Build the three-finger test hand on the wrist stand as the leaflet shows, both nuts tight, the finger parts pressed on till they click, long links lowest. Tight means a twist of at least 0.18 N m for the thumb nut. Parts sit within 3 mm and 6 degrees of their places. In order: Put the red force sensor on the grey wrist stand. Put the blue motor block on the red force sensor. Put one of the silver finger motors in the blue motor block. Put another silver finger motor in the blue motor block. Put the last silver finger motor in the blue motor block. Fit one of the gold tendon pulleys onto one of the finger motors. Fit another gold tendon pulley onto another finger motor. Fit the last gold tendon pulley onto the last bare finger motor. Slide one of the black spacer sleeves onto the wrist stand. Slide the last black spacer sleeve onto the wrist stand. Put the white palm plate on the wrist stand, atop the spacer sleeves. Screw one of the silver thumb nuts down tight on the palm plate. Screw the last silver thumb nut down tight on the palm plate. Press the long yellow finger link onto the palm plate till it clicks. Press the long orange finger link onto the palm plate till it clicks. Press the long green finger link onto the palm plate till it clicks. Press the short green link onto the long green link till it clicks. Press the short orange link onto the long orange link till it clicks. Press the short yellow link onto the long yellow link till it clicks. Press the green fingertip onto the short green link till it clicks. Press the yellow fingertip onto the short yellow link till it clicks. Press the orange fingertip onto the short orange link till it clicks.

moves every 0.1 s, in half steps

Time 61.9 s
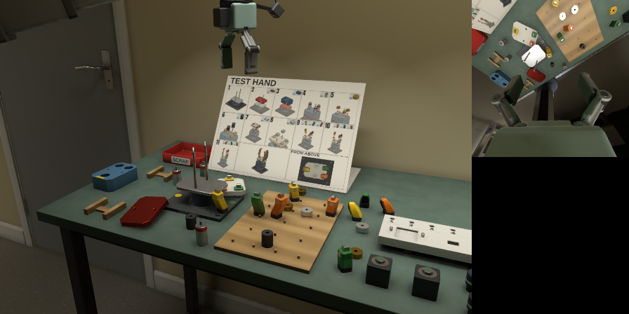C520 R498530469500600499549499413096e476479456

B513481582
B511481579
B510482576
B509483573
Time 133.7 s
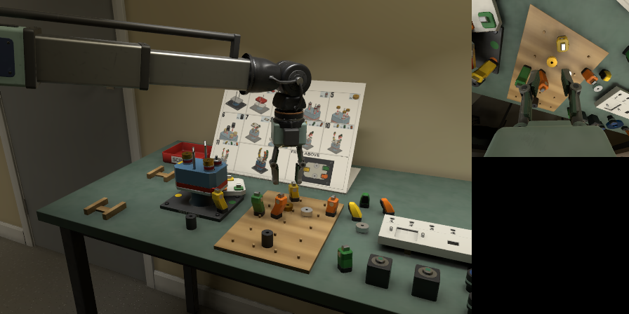C520 R526592463499600500600501504041e503530455

R506564500
R503548501500498500500
R503526501
hold
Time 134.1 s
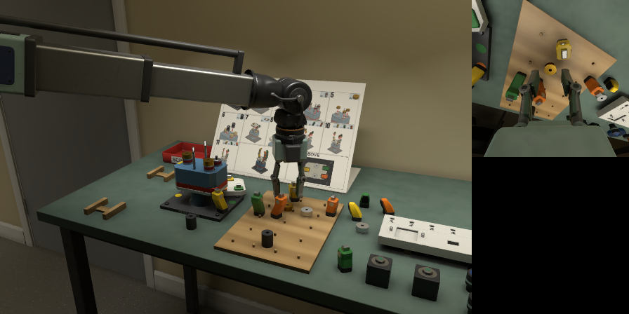C520 R526600463500600499600501505041e503538455

hold
hold
R501520502501500497500
R502538504
R500544504
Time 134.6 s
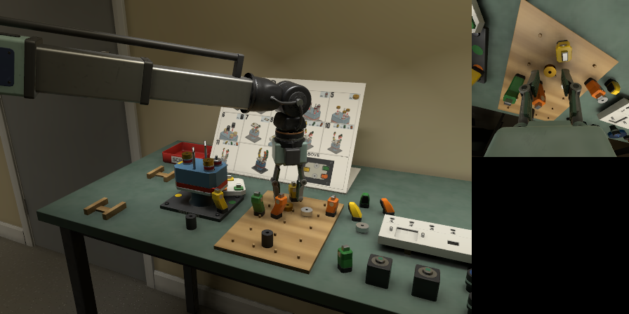C520 R526603463500600500600500505041e503541455

R500532504
hold
R498508501
hold
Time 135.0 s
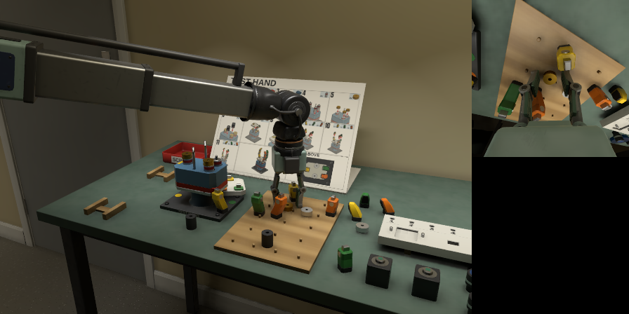C520 R526607464501600500600499505041e503545456

R499500498500500500460
hold
hold
R500500500
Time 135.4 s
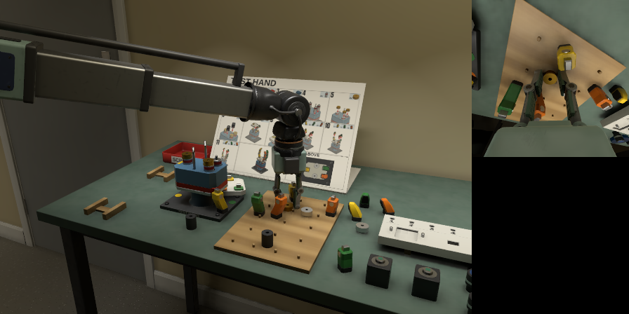C520 R526607463501600500600499505024e503545456

hold
hold
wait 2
R498470501
R496440502
